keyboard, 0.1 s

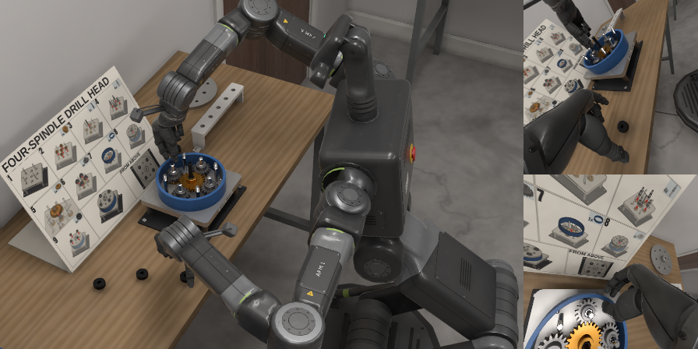R -225 1285 1437, 18 95 -24, -53 30 79, 14, tips 15 32 124, 23 61 125, 6 61 125, -10 40 66, -22 39 59. L -174 1330 1132, 0 100 0, 29 0 -96, 69, tips 15 10 123, 15 -104 124, 6 -44 74, -10 -40 66, -21 -39 59. Camera 1391, 0 68 73, 100 0 0

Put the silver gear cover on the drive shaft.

R> r13 w4 z2 thumb 0 -1 0 L> f1 x5 thumb 0 -1 0 index 0 1 0
